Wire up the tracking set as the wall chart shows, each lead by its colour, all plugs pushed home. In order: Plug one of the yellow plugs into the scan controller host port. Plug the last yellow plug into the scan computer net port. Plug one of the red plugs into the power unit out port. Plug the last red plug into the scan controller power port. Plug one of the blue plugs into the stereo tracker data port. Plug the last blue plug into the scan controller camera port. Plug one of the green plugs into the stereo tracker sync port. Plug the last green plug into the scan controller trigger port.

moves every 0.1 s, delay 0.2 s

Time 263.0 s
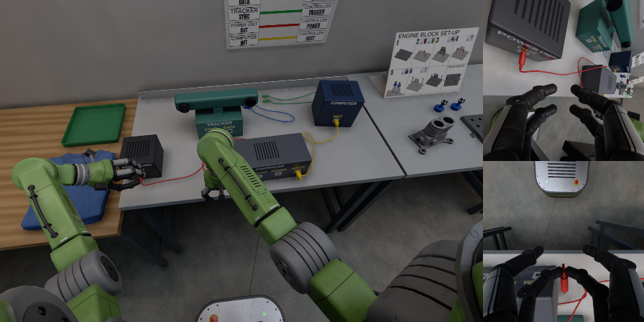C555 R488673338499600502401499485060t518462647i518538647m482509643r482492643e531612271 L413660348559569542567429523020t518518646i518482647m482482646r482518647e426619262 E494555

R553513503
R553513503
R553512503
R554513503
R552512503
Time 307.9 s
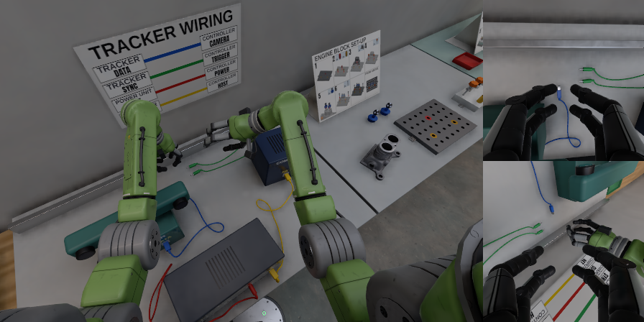C555 R480632361427566517432433468060t518462647i518538647m482522646r482478647e540610277 L435668361499600509587496549019t518518647i518482646m482482647r482518646e443618279 E494555

Re500499502 L502546491495500499500e500512503
L501537494498500500500
L500520496
hold
hold
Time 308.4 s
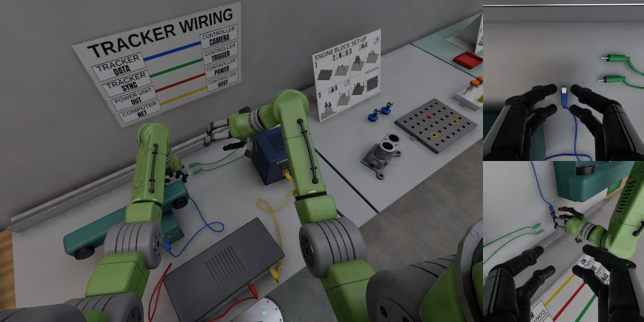C555 R480631361427566517432433468060t518462647i518538647m482522646r482478647e540609276 L436688356500600499587500549019t518518647i518482646m482482647r482518646e443622280 E494555

hold
hold
hold
L501500500
hold
hold
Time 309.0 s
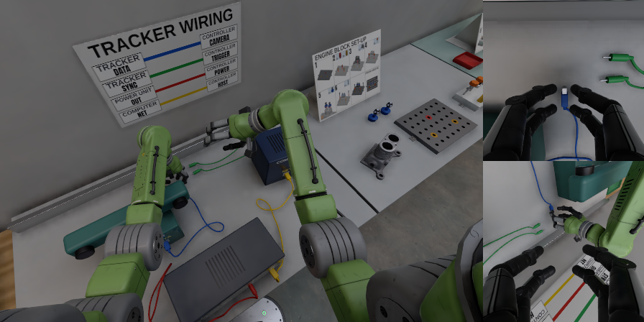C555 R480631361427566517432433468060t518462647i518538647m482522646r482478647e540609277 L435688357500600500587500550019t518518647i518482646m482482647r482518646e443622279 E494555

hold
Re500494500 L499505502500498500500e499491507
L497511506500495500500e498490510
L497513505e498494509
Re500501501 L499513501e499502504
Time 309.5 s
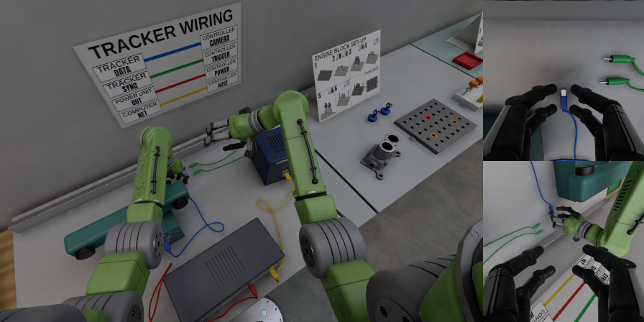C555 R480632361427566517433433468060t518462647i518538647m482522646r482478647e540609277 L435692358500600500585500552019t518518647i518482646m482482647r482518646e443621282 E494555

L500508499
L500506499
hold
hold
Lt500501500
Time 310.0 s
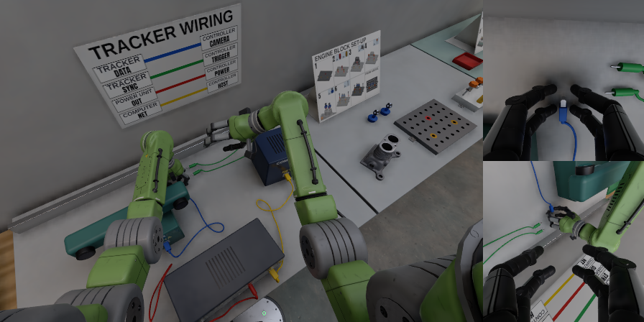C555 R480632361427566517432433468060t518462647i518538647m482522646r482478647e540609276 L435696359500600500585500553019t518517647i518482646m482482647r482518646e443621283 E494555

hold
Lm500509500r500492500
Lt500501500m500518493r500482493
Lr500482493
Lr500483492
Li500500501r500483492
Lt500500501
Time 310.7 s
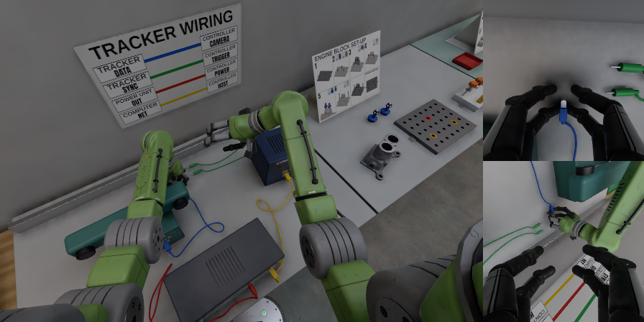C555 R480632361427566517432433468060t518462647i518538647m482522646r482478647e540609276 L435696359500600500585500553020t518518646i518482646m482488645r482512645e443621283 E494555

hold
hold
Lt500499500
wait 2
R497515496 L504491500500501498500
R494531492 L507481501501503496500
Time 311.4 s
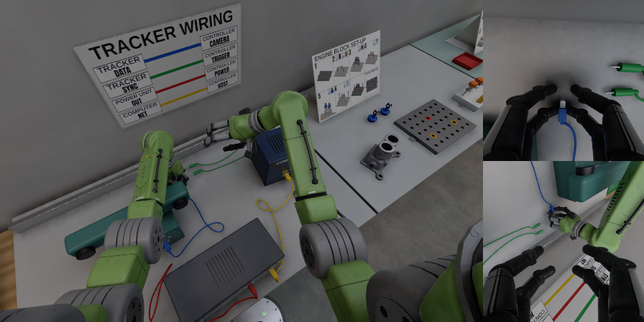C555 R480632361427566517432433468060t518462647i518538647m482522646r482478647e540609276 L435696359500600500585500553019t518518647i518482647m482487645r482511645e443621283 E494555

R491546488500500499500 L511474504505507491500t500501499i500500499
R490550486 L515476504507511486500
R489555485500501499500 L517479506509514483500
R489553486500501499500 L517483507510515483500
R490546488 L517486507511514483500
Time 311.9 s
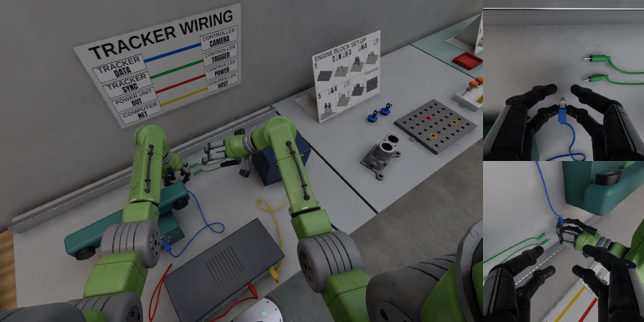C555 R475654356428567516432434469060t518462647i518538647m482522646r482478647e540617270 L441686361518598508590481540020t518518646i518482646m482487645r482511645e441621280 E494555

R492537491 L517486507512514483500
R496521495 L518486507513514483500
R499507497 L518486506514513484500
L520485506515512484500
L520485506515511485500
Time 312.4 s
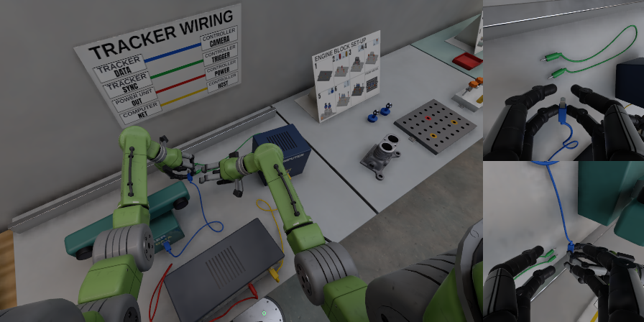C555 R472670352428568517431435469060t518462647i518538647m482522646r482478647e539622268 L451679366548586520586450510020t518518646i518482646m482487645r482511645e438622277 E494555

L519486507513510487500
L517487507511507490500
L511492504506504494500
hold
hold
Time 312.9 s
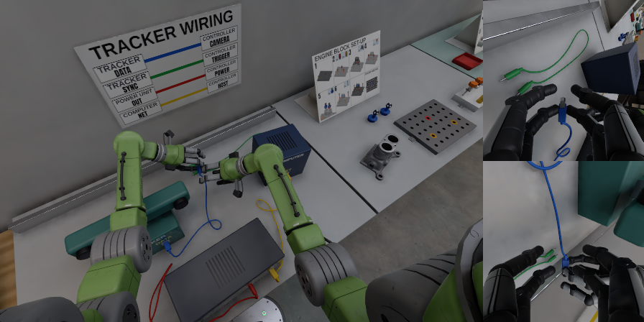C555 R472670352428568517431435469060t518462647i518538647m482522646r482478647e539622268 L460672369567570527574435486020t518518646i518482646m482487645r482511645e437623277 E494555

hold
hold
R493505501500501500500
R485511504500501501500
R482514505499501502500
R484514504
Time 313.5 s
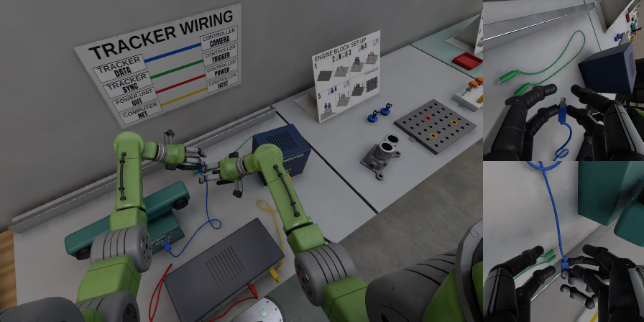C555 R470671353428568517431435469060t518462647i518538647m482522646r482478647e538623269 L460672369567569527574434486020t518518646i518482646m482487645r482511645e437623278 E494555

R487511502
R490508501
R495504499
hold
R501499499
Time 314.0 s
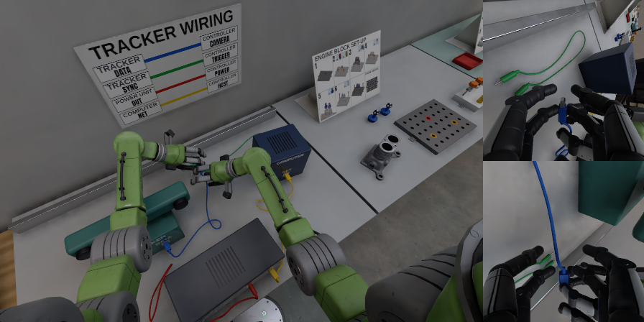C555 R463678355427567517432433471060t518462647i518538647m482522646r482478647e536623272 L460672369567569527574434486020t518518646i518482646m482487645r482511645e437623277 E494555

hold
hold
hold
R501500499
hold
hold
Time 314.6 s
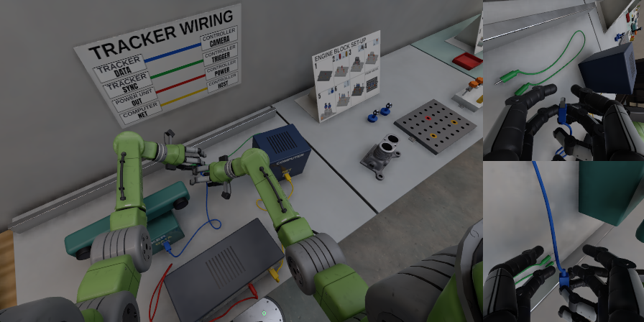C555 R463678355427567517432433471060t518462647i518538647m482522646r482478647e536623272 L460672369567569527574434486020t518518646i518482646m482487645r482511645e437623277 E494555

R501499500
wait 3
R501499497
R500499496
R500499497
hold
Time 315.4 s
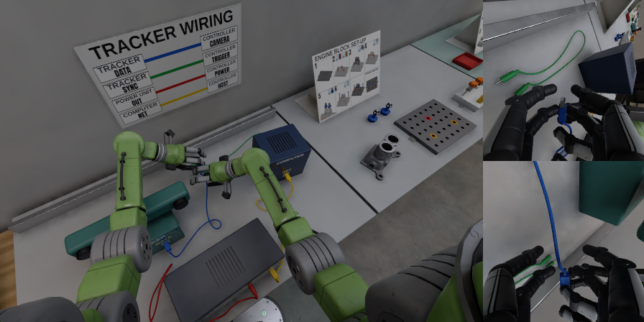C555 R463678354427567517432433471060t518462647i518538647m482522646r482478647e536623272 L460672369567569527574434486020t518518646i518482646m482487645r482511645e437623277 E494555

hold
Rm500487498r500513498
Rm500484495r500517495
Rm500484495r500516495
Rm500485494r500515494
Rm500485494r500516493
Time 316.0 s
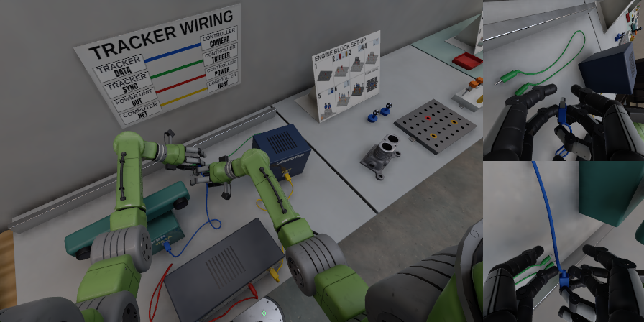C555 R463678354427567517432433471060t518462647i518538647m482510644r482490644e536623272 L460672369567569527574434486020t518518646i518482646m482487645r482511645e437623277 E494555

Rm500485493r500516492
hold
hold
hold
Lm500492500r500509499
Lm500490499r500508498
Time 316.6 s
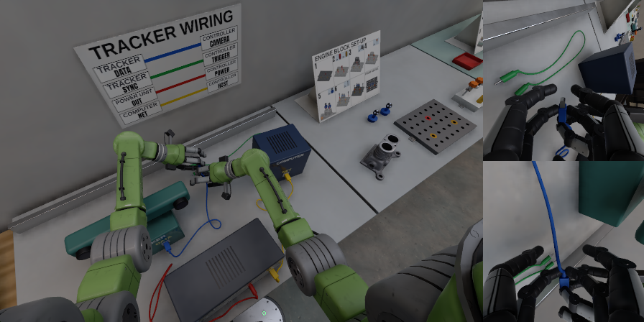C555 R463678354427567517432433471060t518462647i518538647m482509644r482491644e536623272 L460672369567569527574434486020t518518646i518482646m482487645r482511645e437623277 E494555

Lr500508498
Lm500495501r500507501
Lm500501502r500502503
Lm500504501r500499503
hold
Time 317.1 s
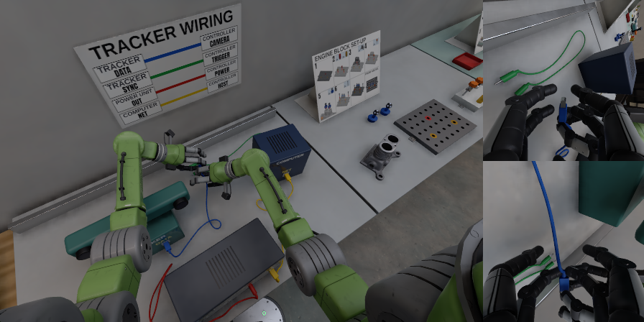C555 R463678354427567517432433471060t518462647i518538647m482509644r482491644e536623272 L460672369567569527574434486020t518518646i518482646m482478646r482521644e437623277 E494555

Lm500503500r500498501
hold
hold
L490486494
L480472490
L477456490
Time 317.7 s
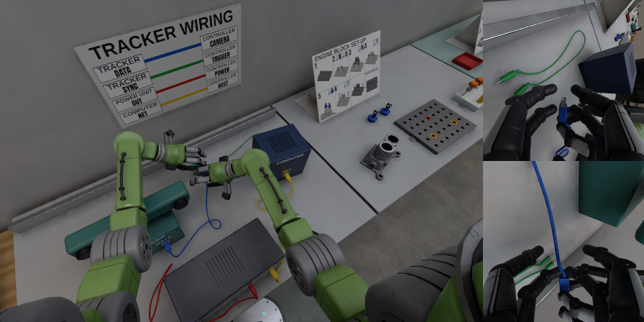C555 R463678354427567517432433471060t518462647i518538647m482509644r482491644e536623272 L459671369567569527574434486020t518518646i518482646m482482646r482518646e437623277 E494555

R502497499 L480448491
R511485500499500498500 L484441492e492486503
R522472502498500496500 L488441494e492486508
R531460503497501493500e503490501 L492447496e493483508
R536454503495501491500 L494458497
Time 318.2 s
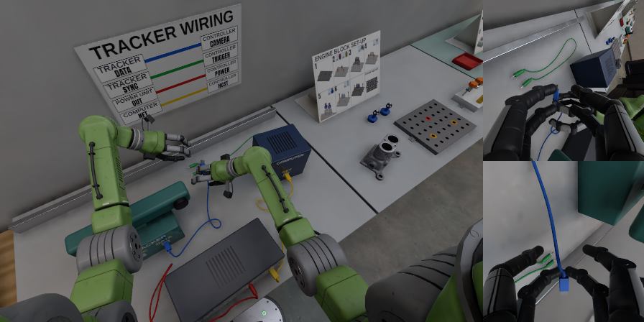C555 R467673355429569516430435471060t518462647i518538647m482509644r482491644e537622272 L449646365567569528574434486020t518518646i518482646m482482646r482518646e433618276 E494555

R538451503494501490500 L497476497
R538451504494501491500 L499490498
R533458503495500492500
R526467502496500494500
R515481501
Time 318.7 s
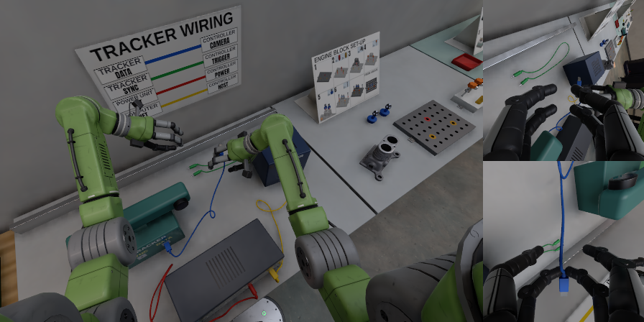C555 R485651357440579512421443478060t518462647i518538647m482509643r482491644e539614275 L447635364567569527574434486020t518518646i518482646m482482646r482518646e432614278 E494555

R507492500
R501498499500499499500
hold
hold
hold
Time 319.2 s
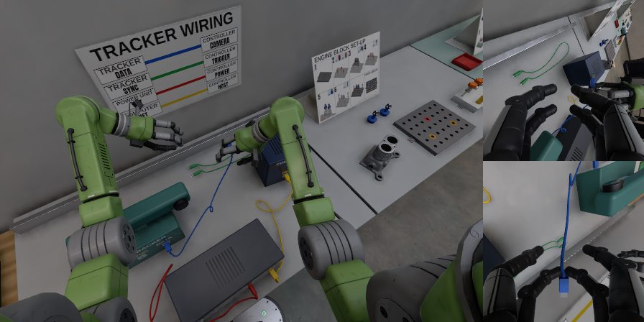C555 R489646357443581510419446479060t518462647i518538647m482509643r482491644e540611276 L447635364567569527574434486020t518518646i518482646m482482646r482518646e432614278 E494555

Re501495499
Re500493500 Le500501501 B496502502
B489505506
B480509510
B472512514
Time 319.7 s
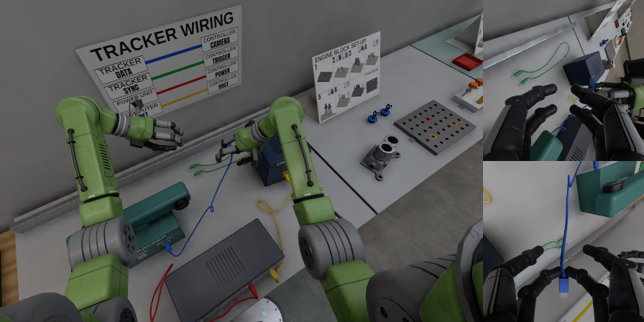C555 R488647357443581510419446479060t518462647i518538647m482509643r482491644e539610274 L447636363567569527574434486020t518518646i518482646m482482646r482518646e431615276 E494555

B465515518
B458517521
B452520524
B446522527
B441524530
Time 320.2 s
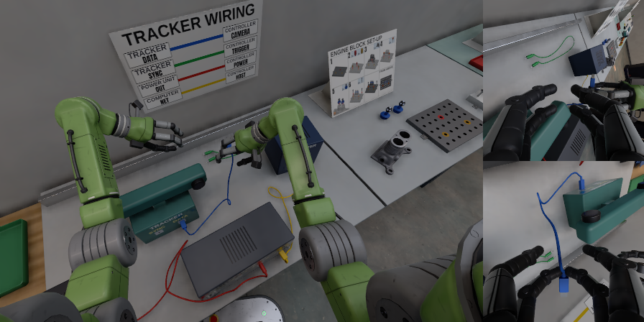C555 R489646357443582510419446479060t518462647i518538647m482509643r482491644e540610275 L447636363567569527574434486020t518518646i518482646m482482646r482518646e432615277 E494555

B437526532
B434527533
B432528535
B430528535
B430529535
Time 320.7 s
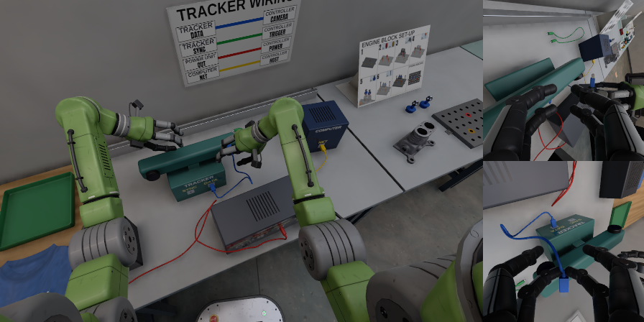C555 R489647357443582510419446479060t518462647i518538647m482509643r482491644e540610275 L448636364567569527574434486020t518518646i518482646m482482646r482518646e432615277 E494555

R502500499 B431528535
L502499500 B433527535
B436526533
B439525531
B443524528
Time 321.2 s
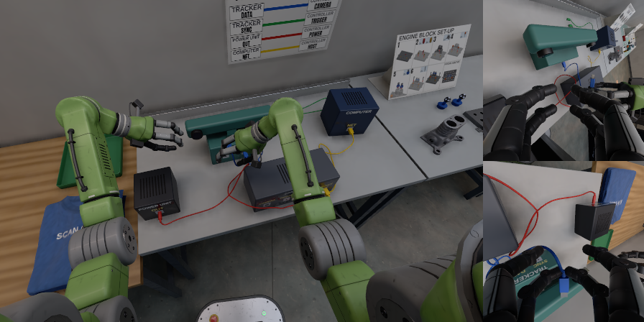C555 R489647357443582510419446479060t518462647i518538647m482509643r482491644e540610277 L448635364567569527574434486020t518518646i518482646m482482646r482518646e432615278 E494555

B448522526
B455519523
B461516520
B468513516
B476510512
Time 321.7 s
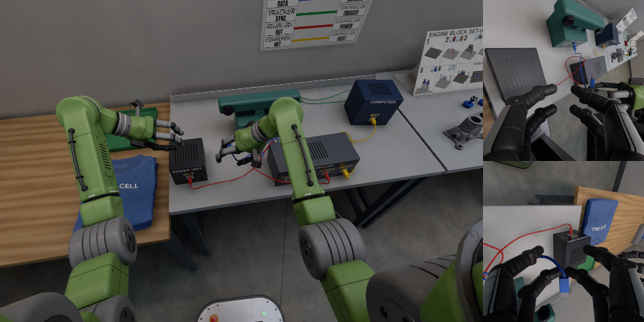C555 R489646358443582510419446478060t518462647i518538647m482509643r482491644e541610278 L448635365567569527574434486020t518518646i518482646m482482646r482518646e432615280 E494555

B484507508
B492504504
hold
hold
hold
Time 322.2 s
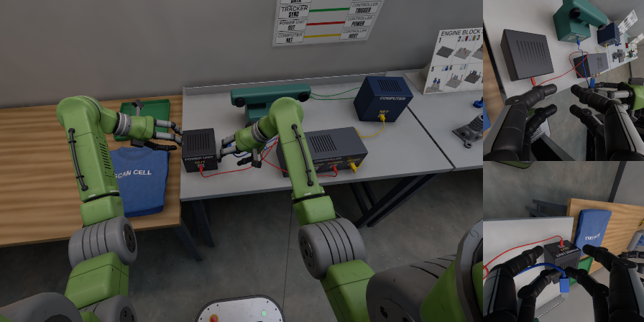C555 R489647358443582510419446479060t518462647i518538647m482509643r482491644e540610278 L448635365567569527574434486020t518518646i518482646m482482646r482518646e432615279 E494555

hold
hold
hold
hold
hold
